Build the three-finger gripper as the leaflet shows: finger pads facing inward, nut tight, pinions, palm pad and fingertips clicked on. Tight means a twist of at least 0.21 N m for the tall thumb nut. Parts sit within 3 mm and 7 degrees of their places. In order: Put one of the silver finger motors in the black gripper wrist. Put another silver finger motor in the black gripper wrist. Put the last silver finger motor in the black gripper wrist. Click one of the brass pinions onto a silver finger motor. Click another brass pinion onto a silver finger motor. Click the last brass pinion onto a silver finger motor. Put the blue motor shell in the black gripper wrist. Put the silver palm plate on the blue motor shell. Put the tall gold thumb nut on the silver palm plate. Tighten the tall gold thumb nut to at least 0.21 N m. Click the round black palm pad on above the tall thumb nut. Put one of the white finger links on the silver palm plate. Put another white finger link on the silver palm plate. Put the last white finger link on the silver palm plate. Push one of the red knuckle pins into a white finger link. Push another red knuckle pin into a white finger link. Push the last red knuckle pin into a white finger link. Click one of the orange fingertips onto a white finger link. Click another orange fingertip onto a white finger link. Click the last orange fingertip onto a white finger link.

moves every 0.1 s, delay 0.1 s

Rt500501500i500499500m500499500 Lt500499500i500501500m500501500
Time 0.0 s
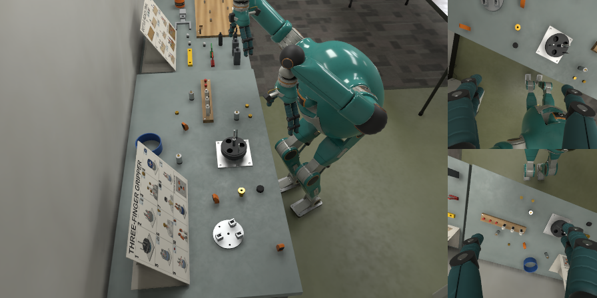C550 R517691555499600499545500411126t500425646i512574647m488574647e521669620 L551700457500600501454499589126t500575645i512426647m488426647e611677431

R491511503500499500500t500509500i500491500m500491500 Lt500491500i500509500m500509500
R478528508500498500500t500512500i500488500m500488500 Lt500488500i500512500m500512500
R469539512500498500500t500511499i500489499m500489499 Lt500489500i500511500m500511500
R467542513500497500500t500508499i500490499m500490499 Lt500492500i500511500m500511500
R467541513500497500500t500506500i500489500m500489500e494521518 Lt500494500i500511500m500511500
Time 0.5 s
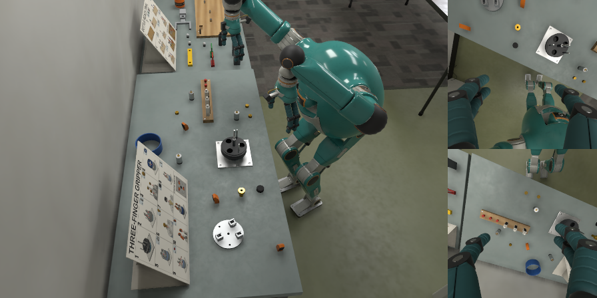C550 R509702558499600499547500412108t500437646i512562647m488562647e518676624 L551700457500600501454499589108t500564646i512438647m488438647e611677431

R468541512500497500500t500506500i500488500m500488500e496518516 Lt500494500i500511500m500511500
R468541512500497500500t500506500i500488500m500488500e496518514 Lt500494500i500511500m500511500
R468542512500497500500t500507500i500488500m500488500e496518512 Lt500493500i500511500m500511500
R468541513500497500500t500508500i500488500m500488500e496517510 Lt500492500i500511500m500511500
R468541512499497500500t500509500i500488500m500488500e496516508 Lt500492500i500511500m500511500
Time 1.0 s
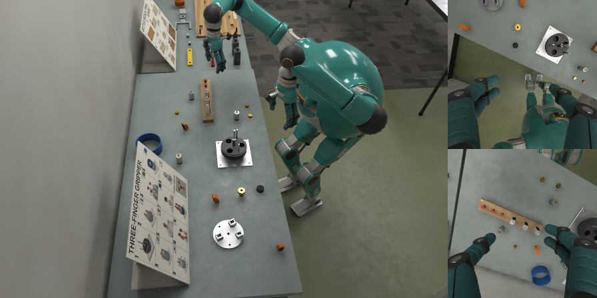C550 R490727566500600500553500415078t500448646i512543647m488543647e515686632 L551700457500600501454499589079t500552646i512456647m488456647e611677431

R467541512499497500500t500509500i500488500m500488500 Lt500491500i500512500m500512500
R467541512500497501500t500509500i500488500m500488500 Lt500491500i500512500m500512500
R468541512500498501500t500509500i500495500m500495500 Lt500491500i500511500m500511500
R468541512500498501500t500512500i500495500m500495500 Lt500489500i500506500m500506500
R468541512500497500500t500512500i500497500m500497500 Lt500488500i500504500m500504500
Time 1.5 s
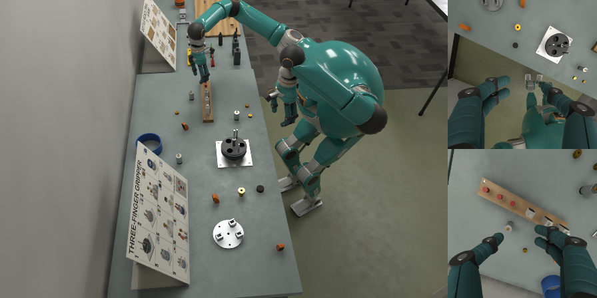C550 R472749573500600500557500418049t500462646i512528647m488528647e512695635 L551700457500600501454499589049t500539646i512473647m488473647e611677431

R467541512500497500500t500501500i500499500m500499500e494512495 Lt500495499
R476531509500498501500t500506499i500493499m500493499 Lt500494498i500506498m500506498
R490513504t500505500i500499500m500499500 Lt500495500i500500499m500500499
Rt500507499i500496499m500496499 Lt500494499i500503499m500503499
Rt500513497i500492498m500492498 Lt500490498i500506499m500506499
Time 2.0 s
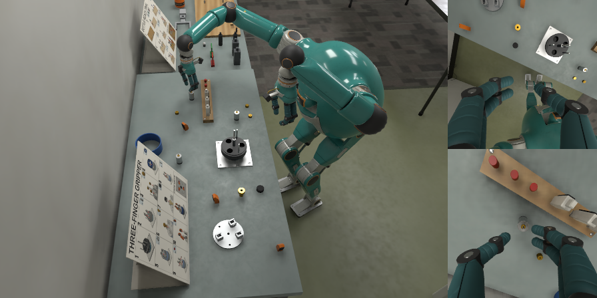C550 R460764577500600500560500420033t500473645i512523646m488523646e509701632 L551700457500600501454499589033t500527645i512477646m488477646e611677431

Rt500501500i500502500m500502500 Lt500499500i500498501m500498501
Ri500504501m500504501 Lt500502501
R500502500
R502513501
R503523502
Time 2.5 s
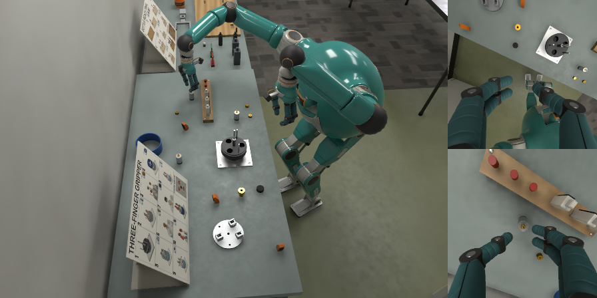C550 R460765577499600500560500420032t500475645i512524646m488524646e509701633 L551700457500600501454499589032t500525645i512476647m488476647e611677431

R502526501
R501522500
R500513500
hold
hold
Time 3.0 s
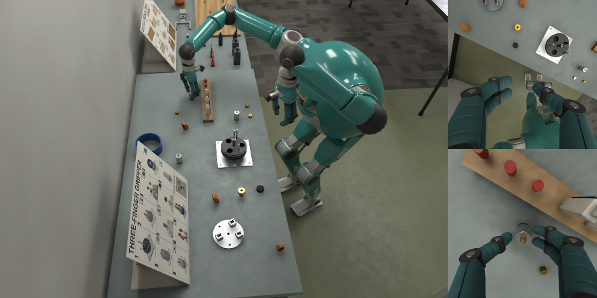C550 R461776578500600500560501420032t500475645i512524646m488524646e508704633 L551700457500600501454499589033t500526645i512475647m488475647e611677431

Rt500504500i500495500m500495500
Rt500508500i500492500m500492500
Rt500506499i500495499m500495499
Rt500502500i500497500m500497500
Rt500504500i500496500m500496500
hold
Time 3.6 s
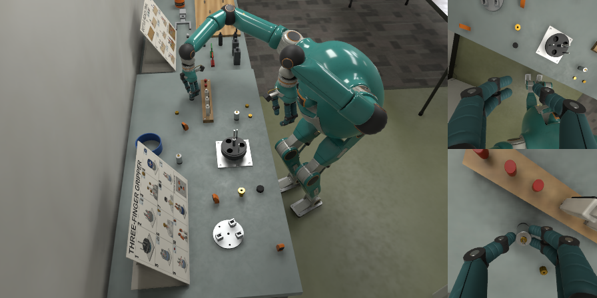C550 R461776578500600500560501420020t500481645i512518646m488518646e508704633 L551700457500600501454499589033t500526645i512475647m488475647e611677431

R500499500t500501500i500498500m500498500
R500495500t500509496i500493497m500494497
R500490500t500517492i500487495m500487495
R500485500t500520491i500485494m500486494
R500483500i500485494
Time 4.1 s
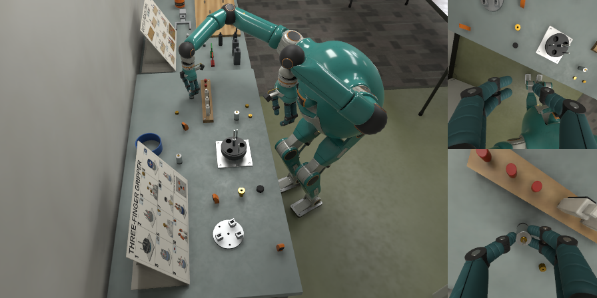C550 R461773578500600500560501420015t500483644i512516646m488515646e509704633 L551700457500600501454499589033t500526645i512475647m488475647e611677431

R500489500i500484493m500485494
R499496500
hold
hold
R501477498500499499500e503490499
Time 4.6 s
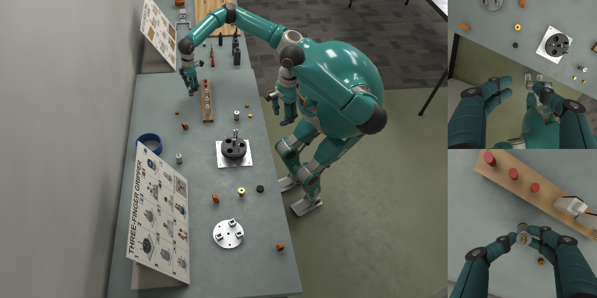C550 R461769578500600500560500420015t500484644i512516646m488515646e509703633 L551700457500600501454499589033t500526645i512475647m488475647e611677431

R503455496500497500500e504483497
R509449487500493500500
R515457478500488500500
R521469468499482500500
R526481461500478499500
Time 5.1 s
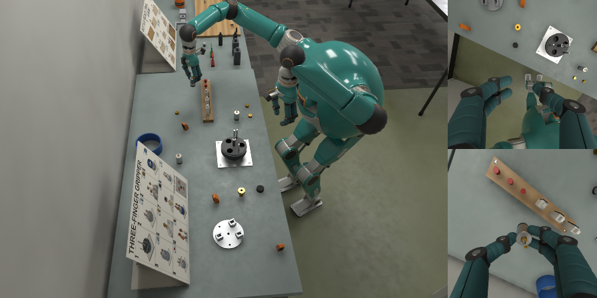C550 R465748570500600500571500429015t500484644i512516646m488515646e510696631 L551700457500600501454499589033t500526645i512475647m488475647e611677431

R529489457500476499500e494490475
R529493455499476499500
R529495455499476499500
R529496456500476499500 L500500500
R530495456499475499500e496494467
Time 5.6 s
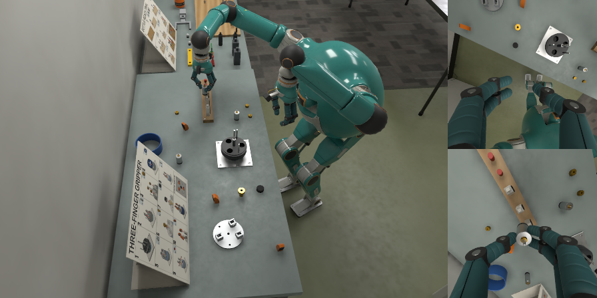C550 R481743547501600499595499468015t500484644i512516646m488515646e507692617 L551700457500600501454499589033t500526645i512475647m488475647e611677431

R530495455499475499500e498494465
R529494456499476500500e499495463
R529495456499476499500e500497460
R529494456499475499500e502498460
R529495456500475499500e505498457
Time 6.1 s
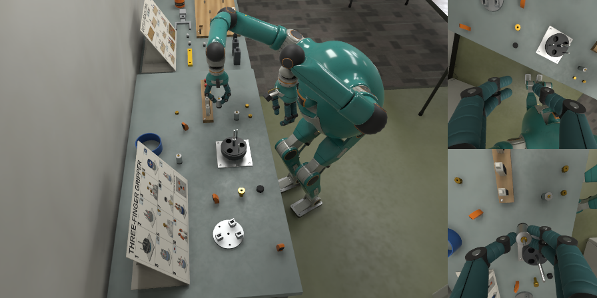C550 R497740522503600500599497514015t500484644i512516646m488515646e506690597 L551700457500600501454499589033t500526645i512475647m488475647e611677431

R530495456500476500500e508498455
R530495456499476500500e510501455
R529498456499476499500e513502455
R528504457500476499500e516504454
R525518462500479499500e513511462
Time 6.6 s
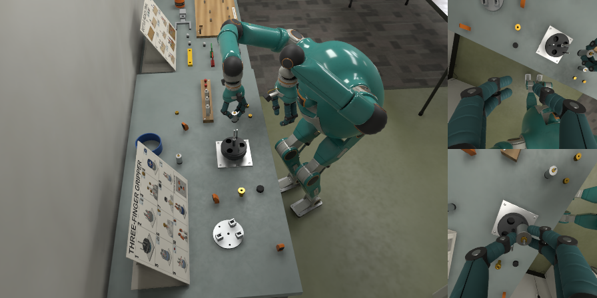C550 R513738498504600502582496557015t500484644i512516646m488515646e510690573 L551700457500600501454499589033t500526645i512475647m488475647e611677431

R520533471499484500500e507517472
R511544483499491500500e500521485
R505546493499496500500
R501531499
R500510500
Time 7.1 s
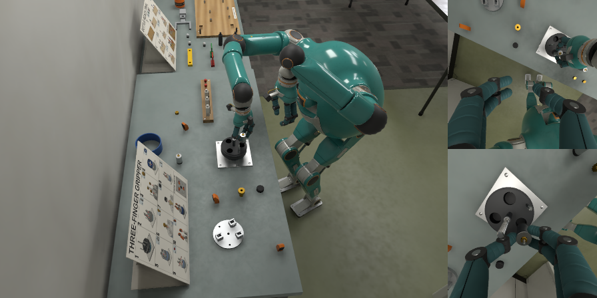C550 R520758486504600502568496573015t500484644i512516646m488515646e513699559 L551700457500600501454499589033t500526645i512475647m488475647e611677431

hold
hold
R498504501497500498500
R496508502494500497500
R497508502496500497500
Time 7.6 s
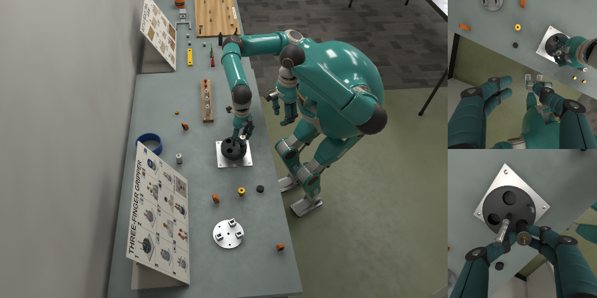C550 R520760486505600499568497573015t500484644i512516646m488515646e512701560 L551700457500600501454499589033t500526645i512475647m488475647e611677431

R499506501
R500503500500500500500
R501502500
hold
hold
R500498500
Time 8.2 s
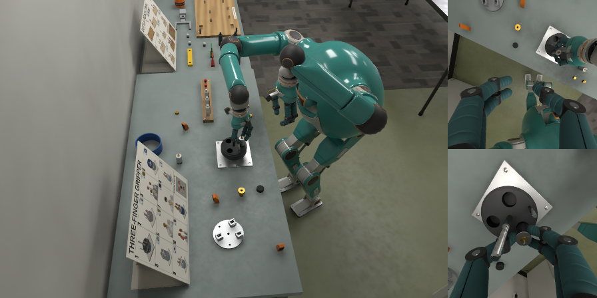C550 R519761487507600496568498573015t500484644i512516646m488515646e510703563 L551700457500600501454499589033t500526645i512475647m488475647e611677431

R500494500
R500494500
hold
R500499500
hold
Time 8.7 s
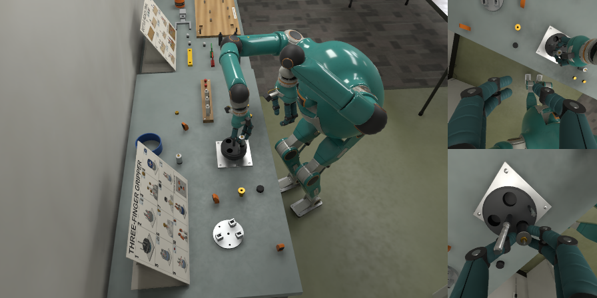C550 R519760487507600497568498573015t500484644i512516646m488515646e510702563 L551700457500600501454499589033t500526645i512475647m488475647e611677431

hold
R500502500497500499500
R500504500495500498500
R499505501497500498500
R499504500
hold
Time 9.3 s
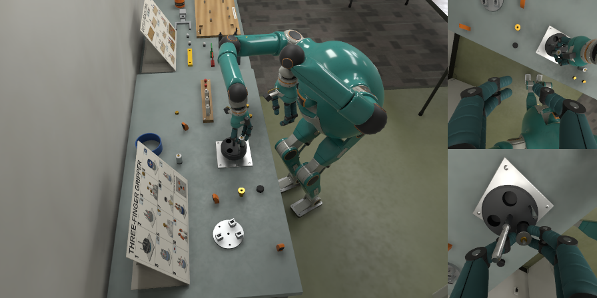C550 R519761487509599492568500574015t500484644i512516646m488515646e508704565 L551700457500600501454499589033t500526645i512475647m488475647e611677431

hold
hold
R500508500
R500514499e499505501
R500516499t500519492i500483494e500503499
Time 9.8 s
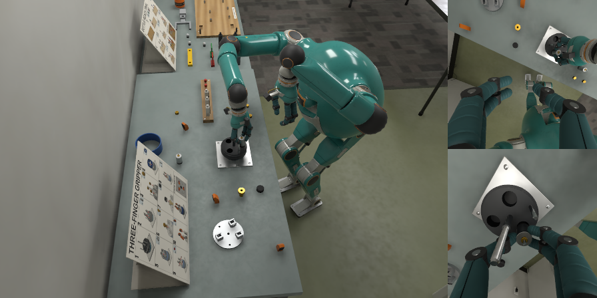C550 R519762487509599492568500574014t500484644i512517646m488514645e508705565 L551700457500600501454499589033t500526645i512475647m488475647e611677431

R500514499t500519491i500481492e499505500
Rt500519491i500479492e499505500
hold
Ri500478491
hold
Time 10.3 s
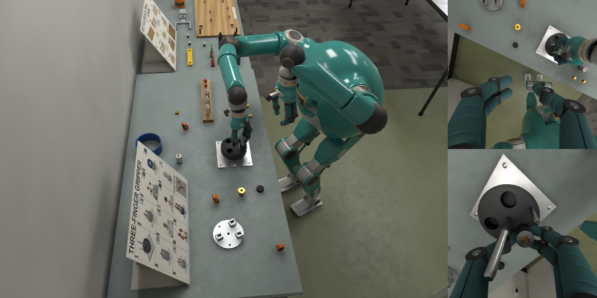C550 R519765487509599492568500574013t500485644i512518646m488513645e508705565 L551700457500600501454499589033t500526645i512475647m488475647e611677431

hold
R500504500
R500499500
R500495500
R500491500
R500488500
R500489500
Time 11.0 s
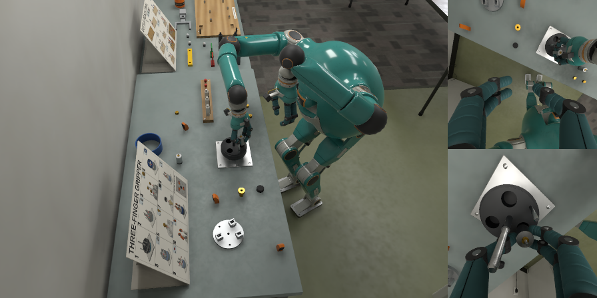C550 R519763487509599492568499574013t500485644i512518646m488513645e508704565 L551700457500600501454499589033t500526645i512475647m488475647e611677431

R500493500t500518492m500489496
hold
hold
hold
R500500500502500507500
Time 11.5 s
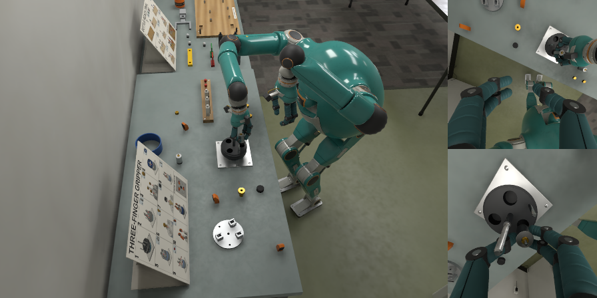C550 R519759487509599492568500574013t500485644i512518646m488512645e509703565 L551700457500600501454499589033t500526645i512475647m488475647e611677431

R500500500505500514500
R501500500506500517500
R501500500506501517500t500517492i500479491m500490496e514485484
R500500501506501516500
R500501501506500516500
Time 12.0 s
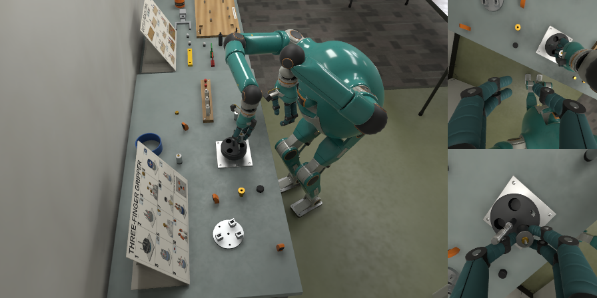C550 R519759487486599500567509574013t500485644i512518646m488512645e514697560 L551700457500600501454499589033t500526645i512475647m488475647e611677431

R500502500506500515500
R501503500505500512500
R500505500503500507500
R500507500
Re501500499
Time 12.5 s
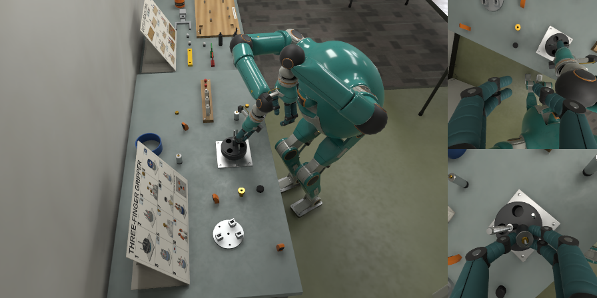C550 R518761487463593509564518575013t500485644i512518646m488512645e520694552 L551700457500600501454499589033t500526645i512475647m488475647e611677431

R500502500500500500500
hold
hold
R500506500
R500511500
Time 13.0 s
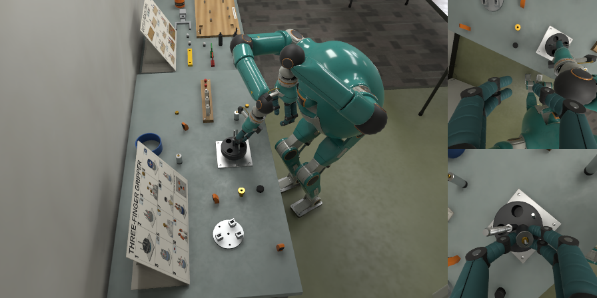C550 R518762487463593509564518575013t500485644i512518646m488512645e520694552 L551700457500600501454499589033t500526645i512475647m488475647e611677431

R500511500
R500511501t500518492m500491497
R499511501t500520491
Rt500522490i500480493
Ri500483495m500488495
hold
R499508502
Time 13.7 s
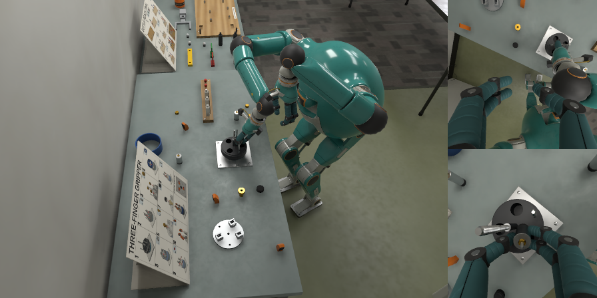C550 R518764487463592509564519575013t500483644i512516645m488510644e520696551 L551700457500600501454499589033t500526645i512475647m488475647e611677431

R499504502
R499499502
R499494502
R500490501t500521491i500481493m500489495
R501488500t500519491m500489495
R500489500t500518492m500490495e503491501
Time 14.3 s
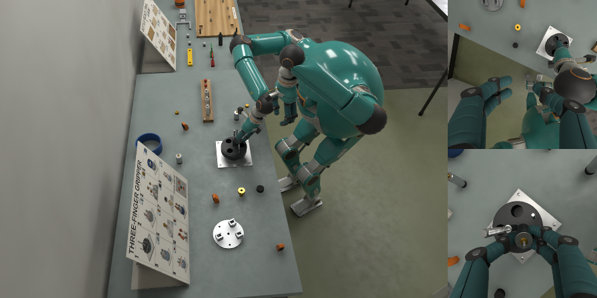C550 R518762487463593509564518575013t500484644i512518646m488511645e520695552 L551700457500600501454499589033t500526645i512475647m488475647e611677431

R500493500t500517493i500481493
R500497500i500482493m500490496
Rm500491496
Rt500517493
R500500500501500501500
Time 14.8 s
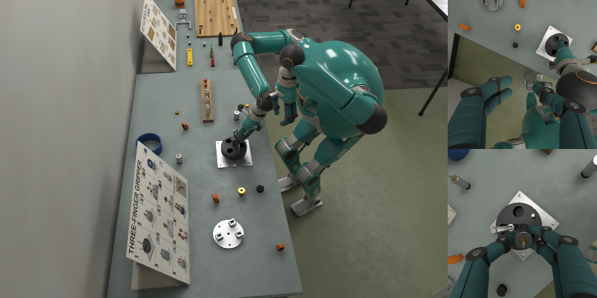C550 R518759487463593509564518575013t500484644i512518646m488511645e521692552 L551700457500600501454499589033t500526645i512475647m488475647e611677431

R501503499505500503500t500516493
R503506499508500505500i500483493m500492496
R503507499506500504500t500515493
R501506499m500492497
R500504500
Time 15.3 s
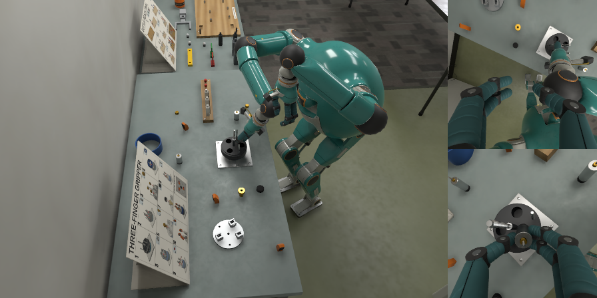C550 R519761487459589517563515576013t500484645i512518646m488511645e524694547 L551700457500600501454499589033t500526645i512475647m488475647e611677431

hold
hold
R500506500
R500511500
R500511500
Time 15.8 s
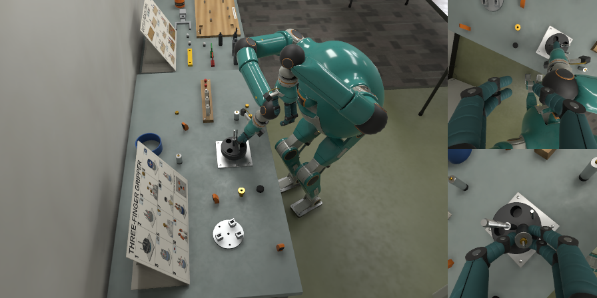C550 R519763487458589517563515576013t500484644i512518646m488511645e524695547 L551700457500600501454499589033t500526645i512475647m488475647e611677431

R500509499
R500509499
Rt500518492i500485495m500491496
hold
Rt500519492i500484495
R500508499m500491496
